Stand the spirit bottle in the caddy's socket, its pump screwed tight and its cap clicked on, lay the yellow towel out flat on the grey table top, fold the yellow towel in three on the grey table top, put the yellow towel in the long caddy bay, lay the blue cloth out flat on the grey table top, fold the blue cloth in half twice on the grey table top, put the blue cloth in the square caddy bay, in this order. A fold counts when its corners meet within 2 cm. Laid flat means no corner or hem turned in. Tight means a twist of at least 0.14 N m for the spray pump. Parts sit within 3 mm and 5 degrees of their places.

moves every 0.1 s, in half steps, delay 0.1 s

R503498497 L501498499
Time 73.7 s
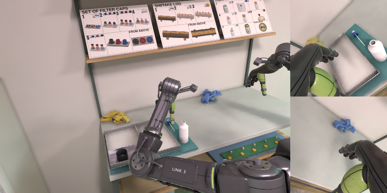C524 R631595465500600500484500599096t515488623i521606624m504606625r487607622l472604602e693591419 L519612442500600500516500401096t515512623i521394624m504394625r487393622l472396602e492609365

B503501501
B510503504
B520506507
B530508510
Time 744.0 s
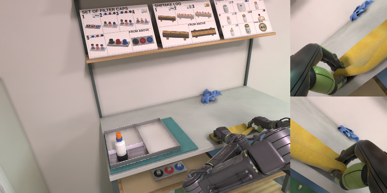C524 R643667477483588544468453582000t519542623i523556625m508552624r490543556l478542551e736644436 L592667461494588547512547413002t517461623i525444625m509445624r490457556l478458551e536647371

R500480503 L497478503
R498466507i497482493 L496464507
R498452513 L497452511
R497444520 L494442517e491476534
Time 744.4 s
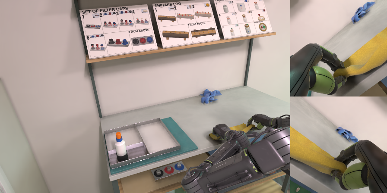C524 R643662479483588544468453582000t520542623i526555625m508552624r490543556l478542551e736643437 L591662462494588547512547413001t517461623i525444625m509445624r490457556l478458551e536646373

R494442525t500529485i493484493m497487493 L493440524
R492440527e485472534 L490440527
R492438527 L491438525
R494434523t500529485i494483492 L494434523
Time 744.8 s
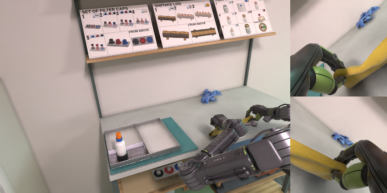C524 R641650485483588544468453582000t520543623i525556626m509552624r490543556l478542551e733639443 L589649468494588547512547413001t517461623i525444625m509445624r490457556l478458551e534641380

R494434517i495482492 L495434518
R497434514 L494436514
R498436513 L496438510e497468534
R498444510 L498446507
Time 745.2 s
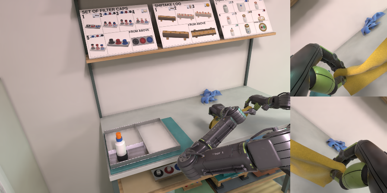C524 R640636489483588544468453582000t521542623i528554626m509552624r490543556l478542551e729633449 L588636472494588547512547413001t517461623i525444625m509445624r490457556l478458551e534636388

R499458504t499530485i492484493m496486492 L500456503
R499474499e494482511 L500472500
R500488497 L500486497
hold
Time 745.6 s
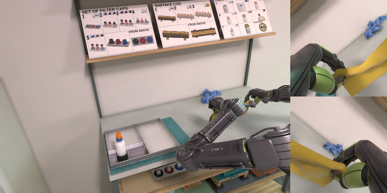C524 R640629490483588544468453582000t519543623i526555626m506551624r490543556l478542551e726629453 L588628473494588547512547413001t517461623i525444625m509445624r490457556l478458551e534631393

Ri493482492
hold
Rt501529484
Ri501479491
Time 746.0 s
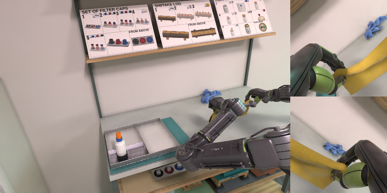C524 R640629490483588544468453582000t518543623i518557626m506550624r490543556l478542551e727628453 L588628473494588547512547413001t517461623i525444625m509445624r490457556l478458551e534631393

hold
hold
hold
hold
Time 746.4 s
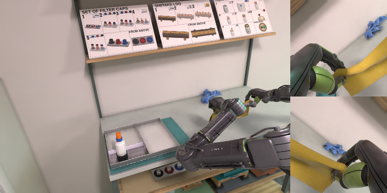C524 R640629490483588544468453582000t519543623i518557626m506550624r490543556l478542551e727628453 L588628473494588547512547413001t517461623i525444625m509445624r490457556l478458551e534631393

hold
hold
hold
hold
